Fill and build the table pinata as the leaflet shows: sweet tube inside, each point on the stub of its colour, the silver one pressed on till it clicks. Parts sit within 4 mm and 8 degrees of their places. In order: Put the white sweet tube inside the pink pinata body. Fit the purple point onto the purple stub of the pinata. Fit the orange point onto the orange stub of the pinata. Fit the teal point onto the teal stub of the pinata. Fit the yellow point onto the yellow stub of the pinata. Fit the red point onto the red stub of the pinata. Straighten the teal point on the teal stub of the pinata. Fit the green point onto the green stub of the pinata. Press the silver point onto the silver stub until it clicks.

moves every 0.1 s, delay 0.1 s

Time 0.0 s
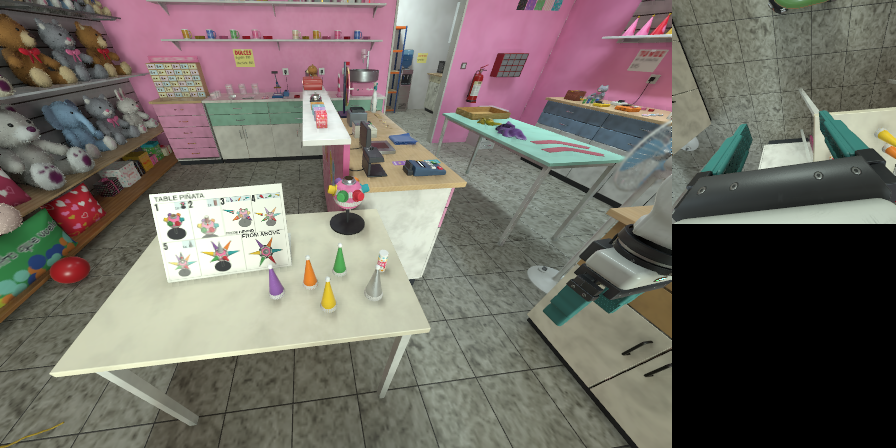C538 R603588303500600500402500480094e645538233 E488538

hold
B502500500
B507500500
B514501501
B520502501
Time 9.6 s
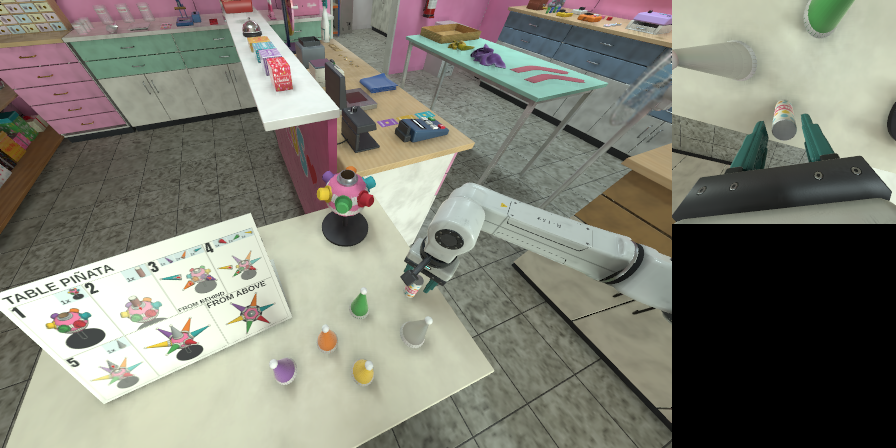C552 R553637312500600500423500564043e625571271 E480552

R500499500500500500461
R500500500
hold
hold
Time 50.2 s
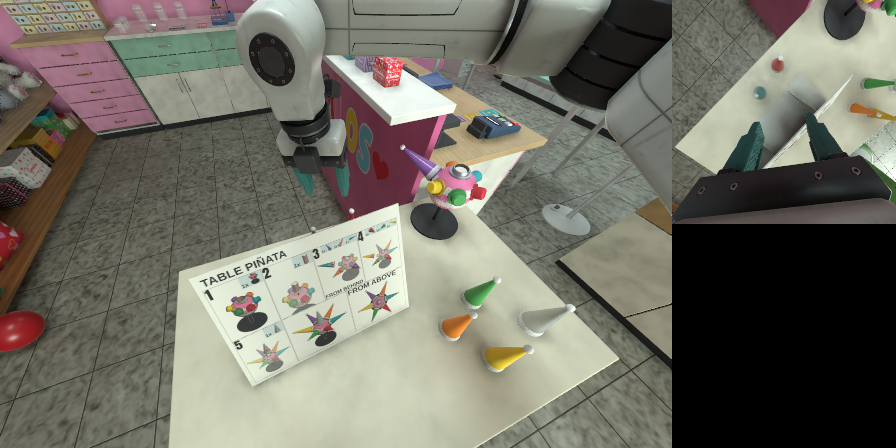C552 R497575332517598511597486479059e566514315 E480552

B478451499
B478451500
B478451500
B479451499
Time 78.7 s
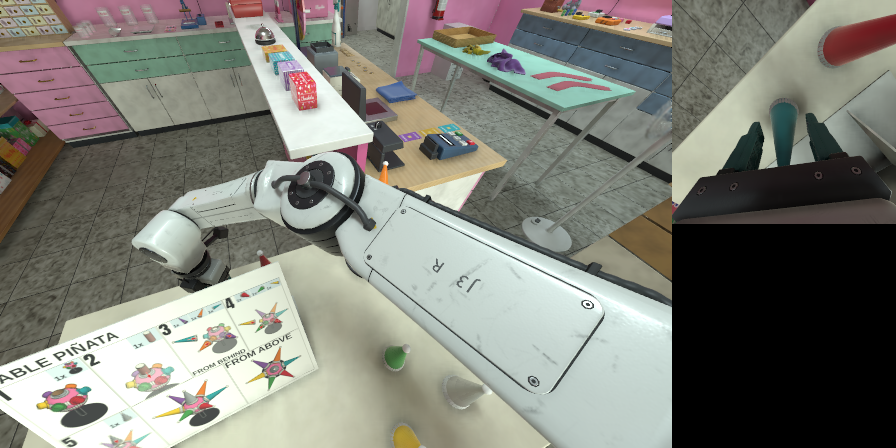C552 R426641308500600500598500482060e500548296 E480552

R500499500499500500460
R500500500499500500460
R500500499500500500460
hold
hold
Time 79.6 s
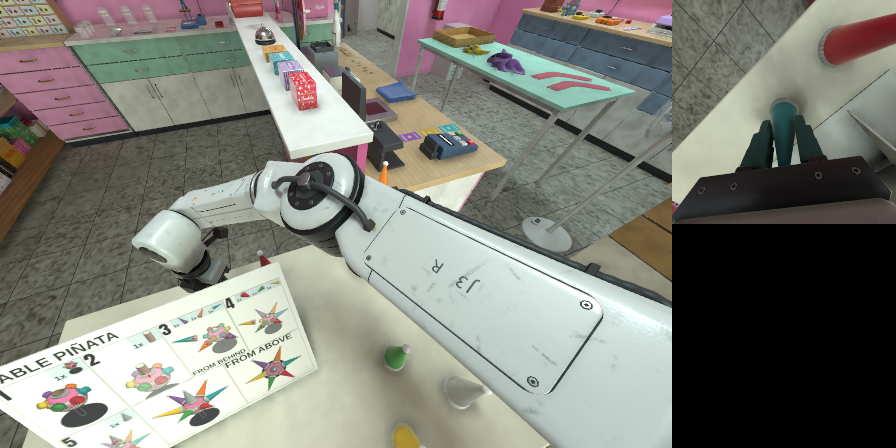C552 R426642308500600500598500482031e500548295 E480552

hold
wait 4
R500497500
R501493500
R502485500
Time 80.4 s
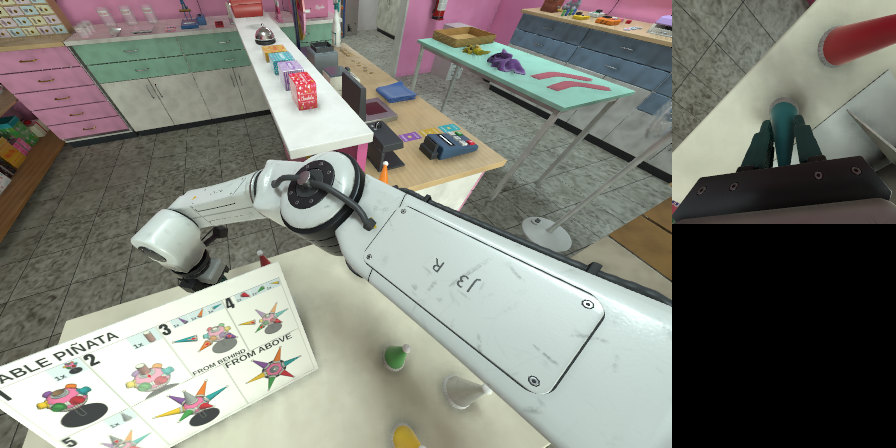C552 R427640308500600500598500482031e501547296 E480552

R503478501
R507469502
R511465504
R512468504
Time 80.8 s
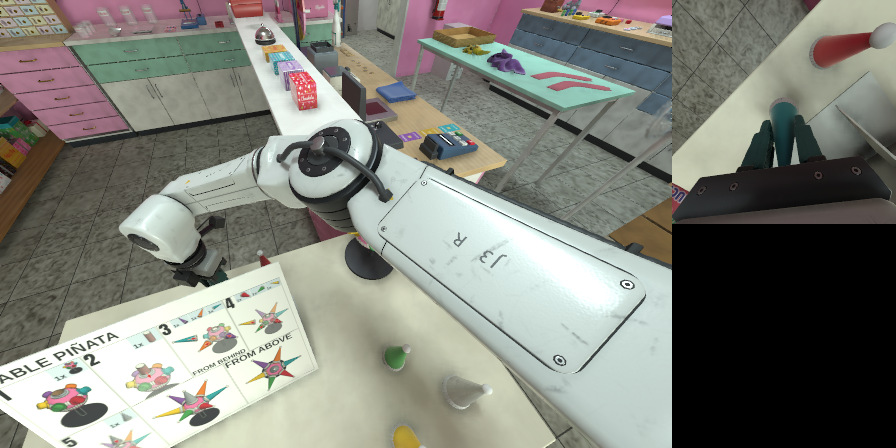C552 R429630309500600500598500482031e503541299 E480552

R510475503
R508484502
R505490501
hold
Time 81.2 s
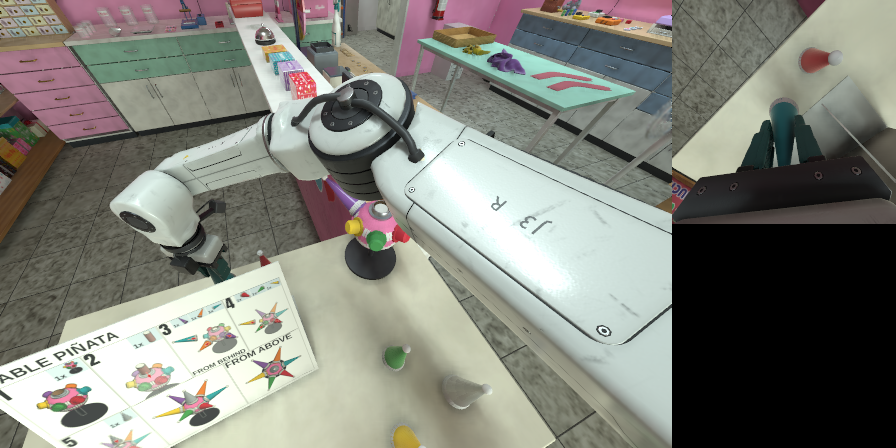C552 R433621310500600500598500482031e509532304 E480552

R500498500
hold
hold
R502496501500500501500
R504492502
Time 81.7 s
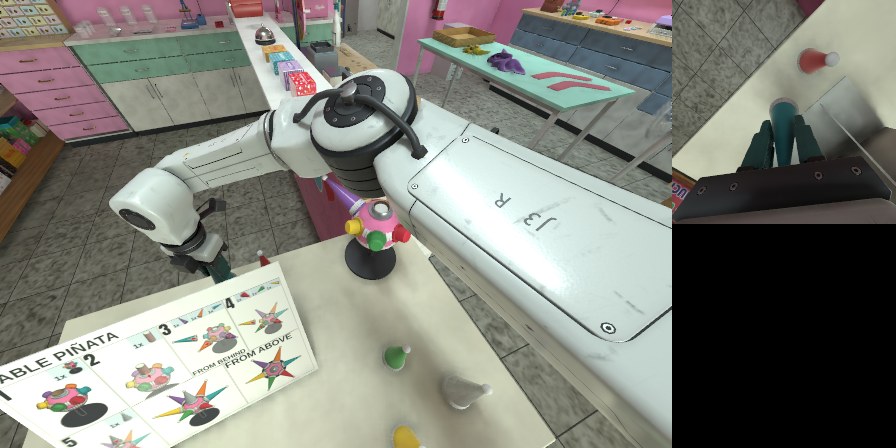C552 R433620310500600500598500482031e509532304 E480552

R510483504499500502500
R516475505498500504500
R524466508497500507500
R530461509496500509500
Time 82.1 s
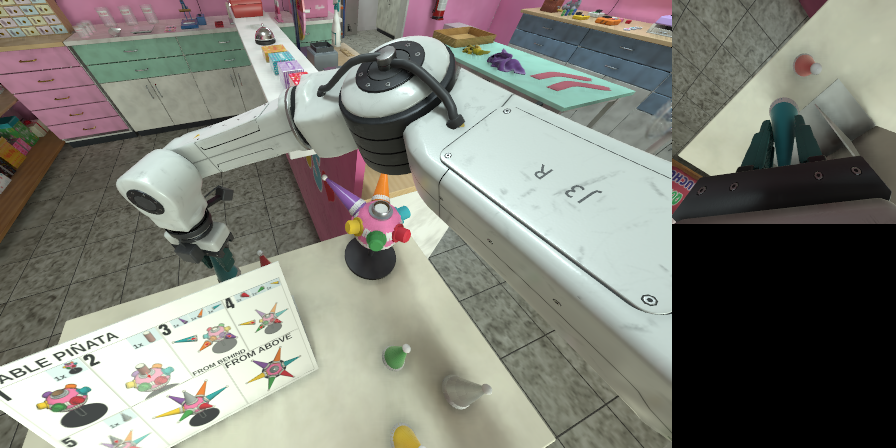C552 R438612312495600499598505482031e516527308 E480552

R535460511496500511500
R537461512496500512500
R540464513495500512500
R541466514495499512500
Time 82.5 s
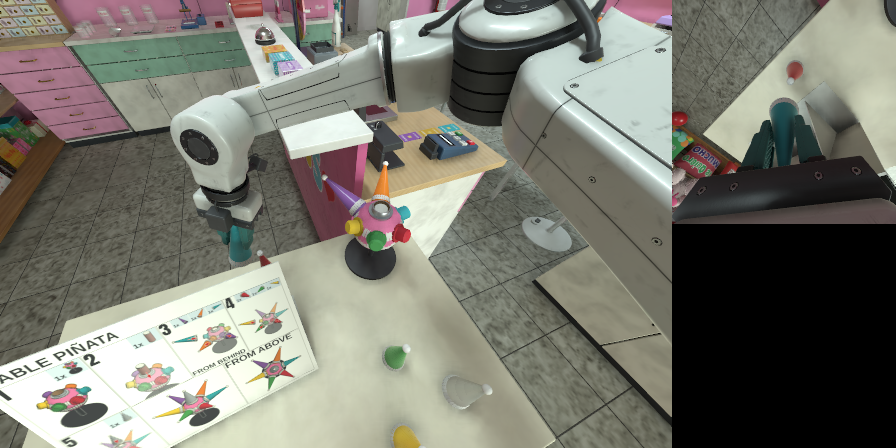C552 R452596317479597493596520481031e541517315 E480552

R543469515495499513500
R544472515495500513500
R546476515495500512500
R547478515495500512500
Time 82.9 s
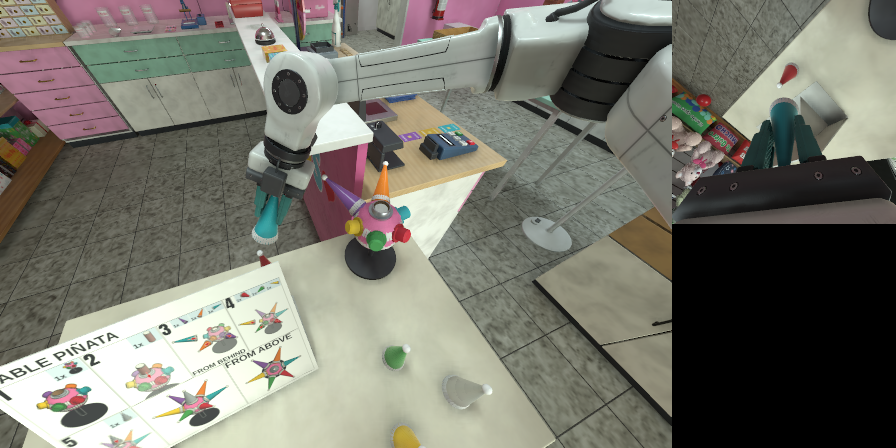C552 R471583323461591487591536480031e570517315 E480552

R549481516495500513500
R550484516496500513500
R550487517496500512500
R550490517495500512500
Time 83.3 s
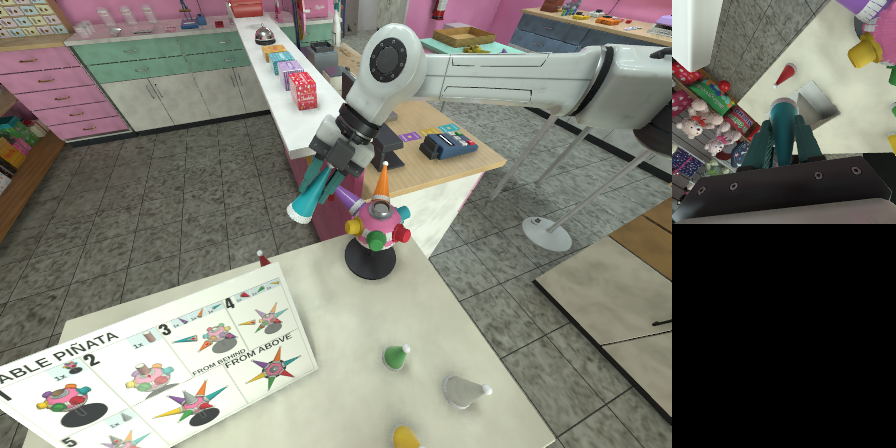C552 R492575330445582482583551477031e597525307 E480552

R551494517495500513500
R551497517496500513500
R551501517496499512500
R551504517496499512500
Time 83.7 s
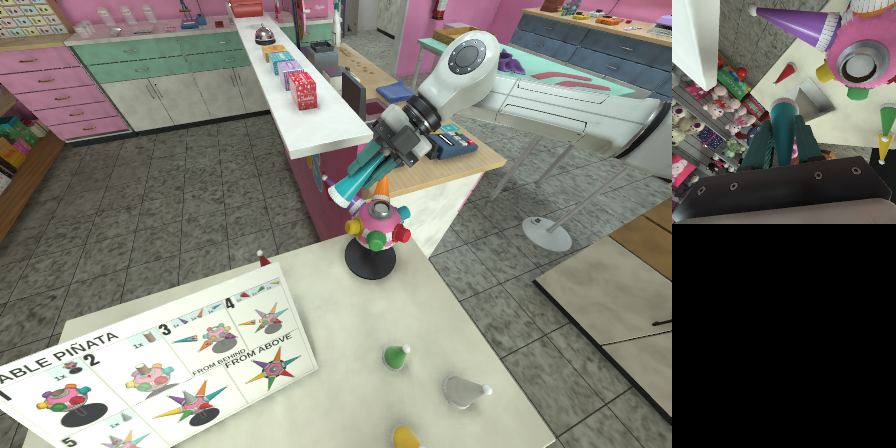C552 R514573337431569477572564474031e614537296 E480552

R550508516495500512500
R550511516495500512500
R549515516496500512500
R547519516496500512500
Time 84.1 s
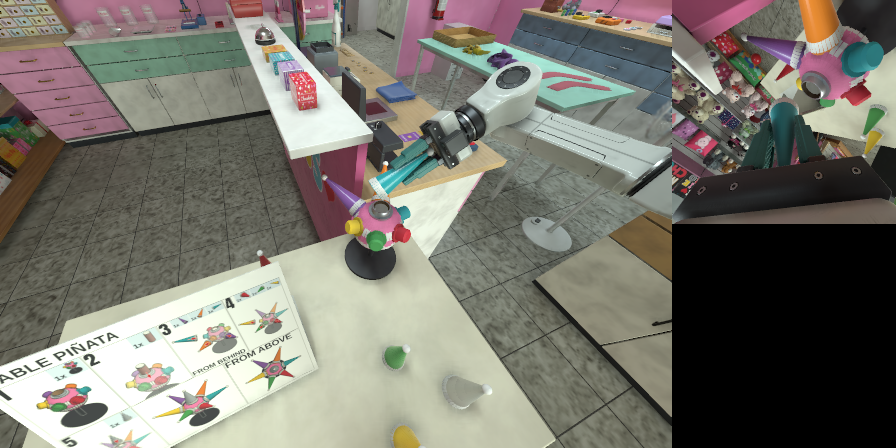C552 R538578345419551472558575469031e621552286 E480552

R545524515496500512500
R543528514496500512500
R539533513496500510500
R533537511497500507500
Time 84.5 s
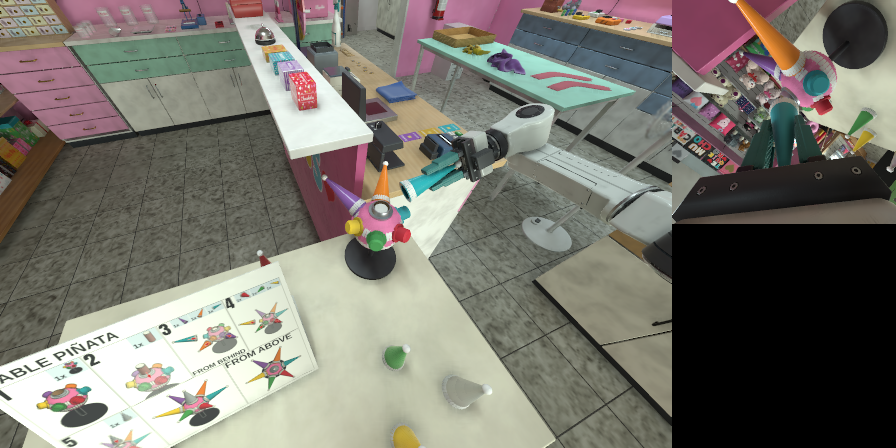C552 R555587351412536470545582465031e618560285 E480552

R521537507498499504500
R510533504
R501523502
R498513500500500499500
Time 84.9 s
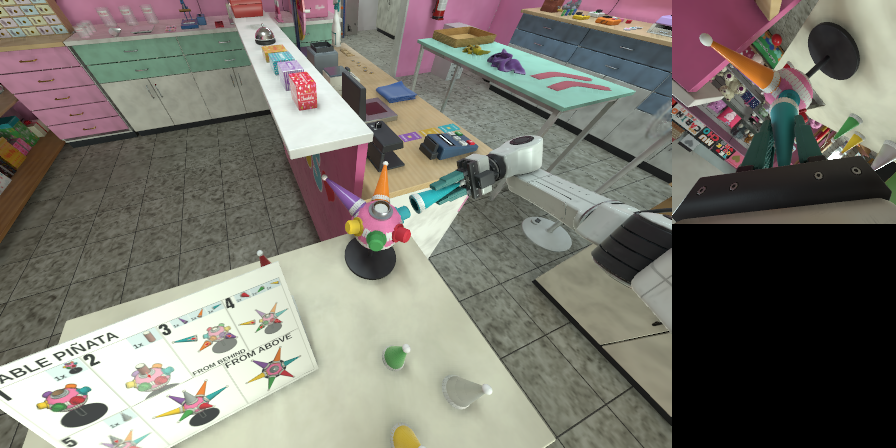C552 R563602353410530469540584463031e610566290 E480552

R498506499
hold
hold
hold
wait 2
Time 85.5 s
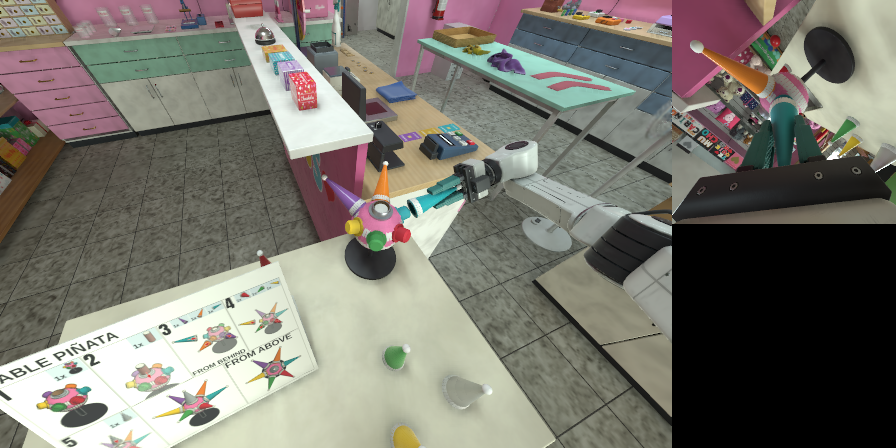C552 R562604353410531469541583463031e608568290 E480552

hold
R496499498500500500509
R493499496
R489501495
R486504495
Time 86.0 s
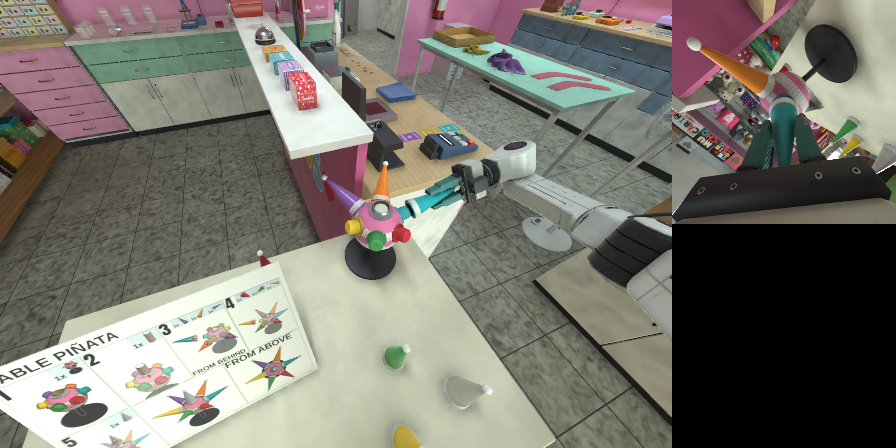C552 R560604352410531469541583463031e609568289 E480552

R485505495
R488504495500501500509
R491502496
R494502498
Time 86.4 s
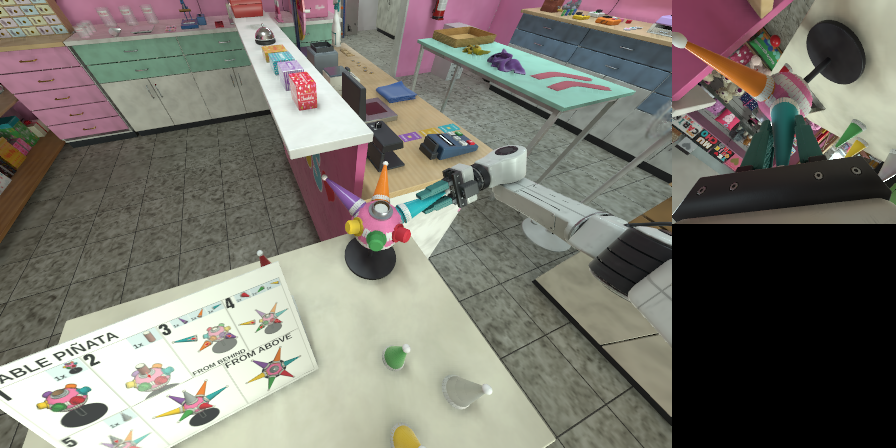C552 R555606350410531470541583463032e610570287 E480552

R496502498
R498503498
R498503498
hold
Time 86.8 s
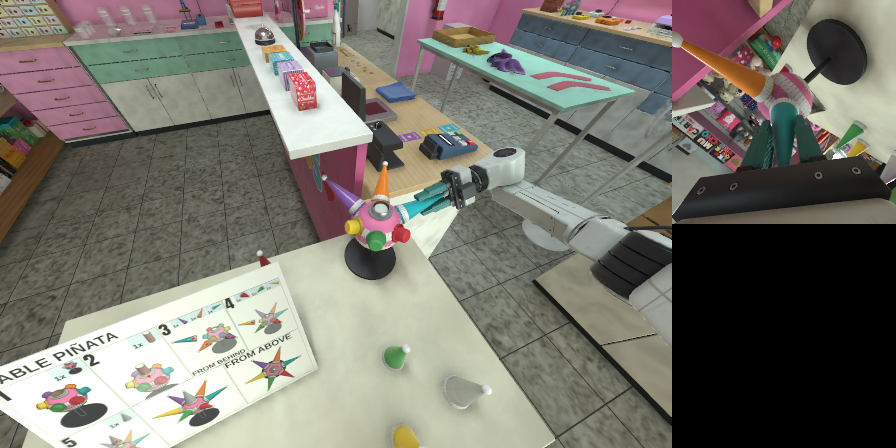C552 R554606350410531470541583462032e611571286 E480552

R498502499
hold
hold
R498502499500499499520
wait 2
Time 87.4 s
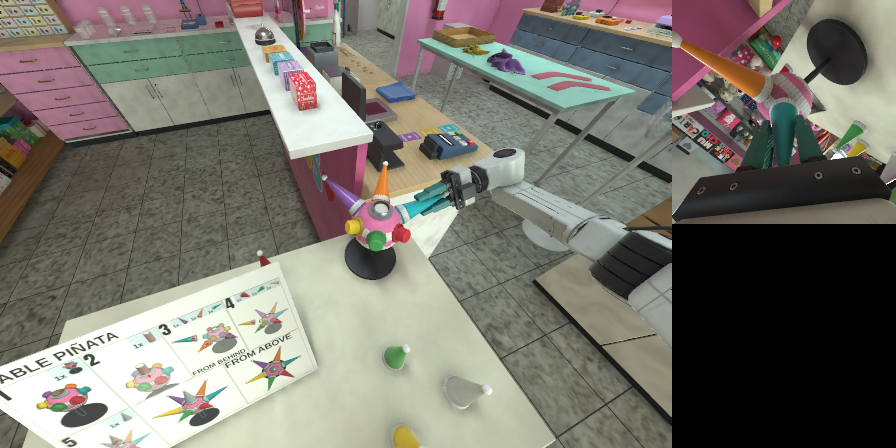C552 R554607350410530470541583463032e610571286 E480552

R498502499500500500500
hold
hold
hold
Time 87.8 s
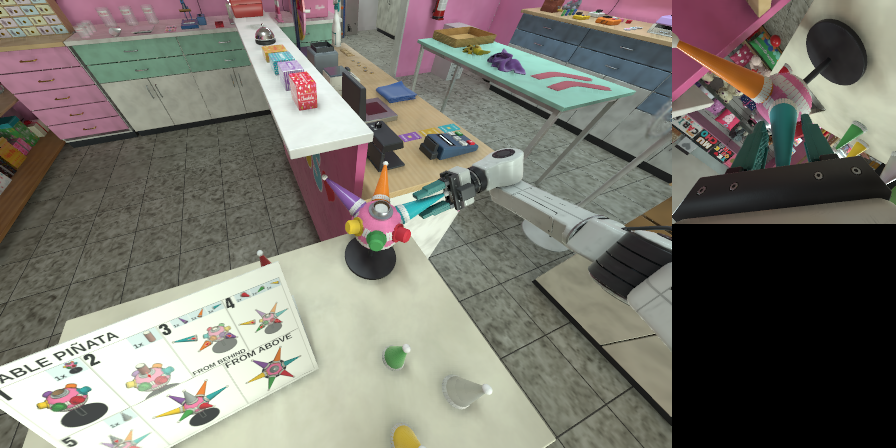C552 R554607350410530470541583463052e610571286 E480552

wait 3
R502498499500500500507
R506496499
R513493499501500499500
R518490498501500497500
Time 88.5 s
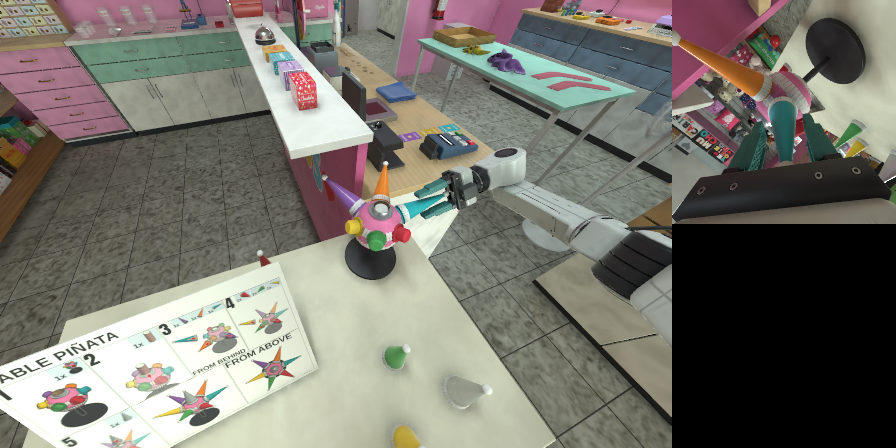C552 R555606349410531470541583463052e611571286 E480552

R519489497502501493500
R517490495503501488500
R517488491503501484500
R516486488504502482500
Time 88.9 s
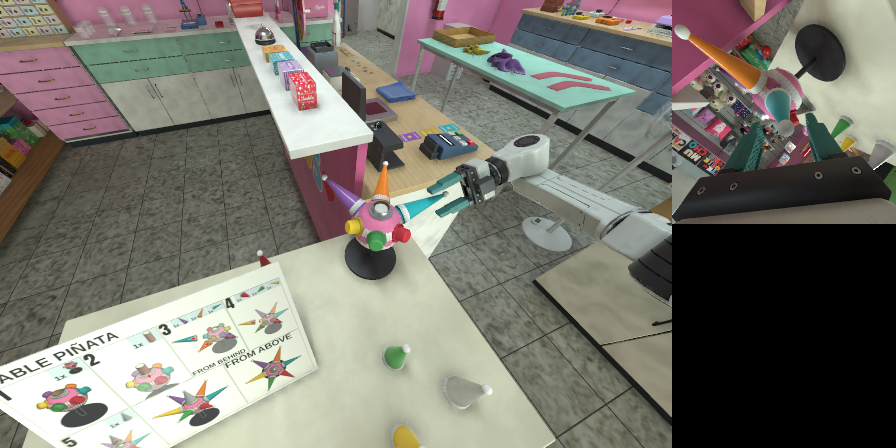C552 R563602348414543472551578465059e618566283 E480552

R513485487504502482500
R510486486504502483500
R508487486503501487500
R508488487503501491500
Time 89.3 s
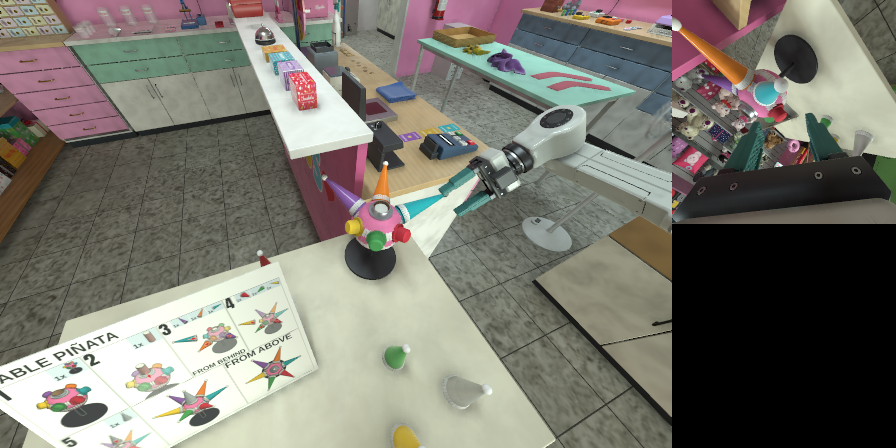C552 R568595341429567478570564468059e631552274 E480552

R507490491e510485492
R505492494500500499500e506490495
R503495497e502497498
R501498499
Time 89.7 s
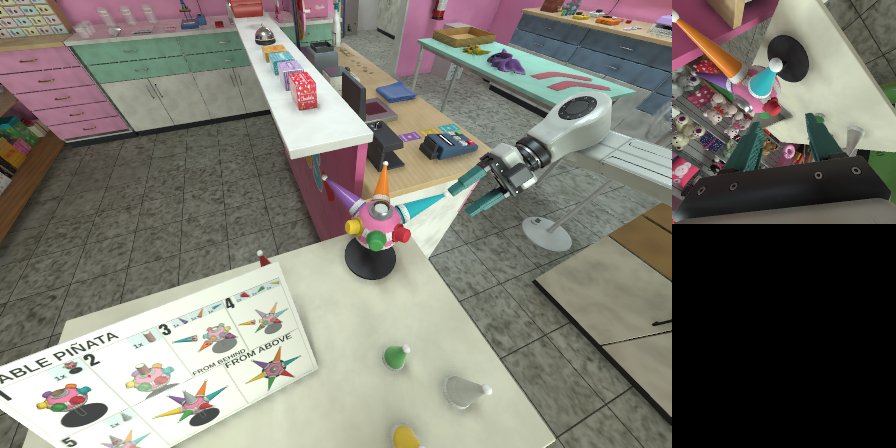C552 R570592339431570479572561468059e634548271 E480552

R500500500500500500500
hold
hold
B500502500
R500499500 B498507500
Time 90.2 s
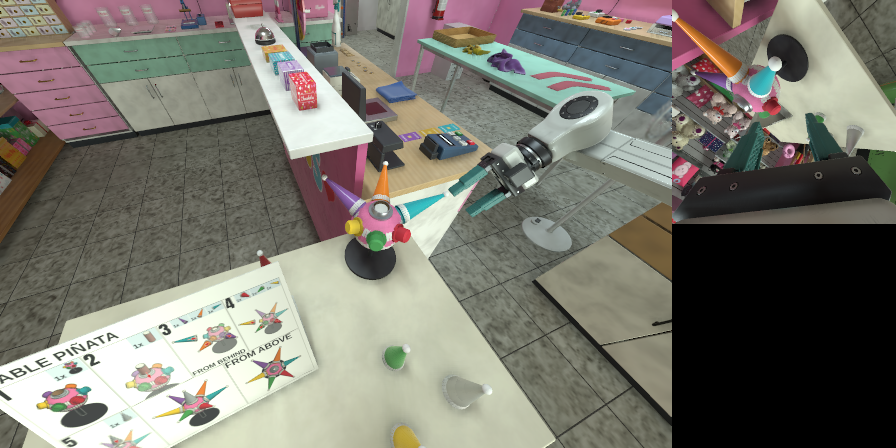C552 R570592339431570479572561468059e634548271 E480552

B494515500
B492523500
B490530500
B487536500
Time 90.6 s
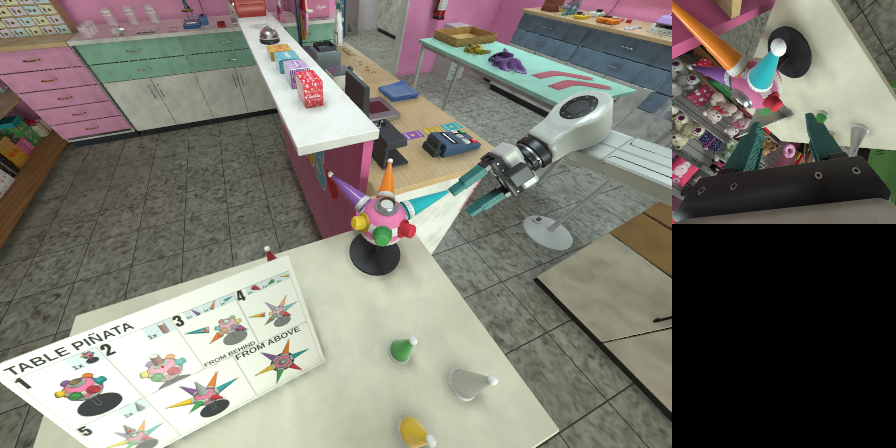C552 R570592339431570479572561468059e634548271 E480552

B485541500
B484545500
B483549500
B482552500
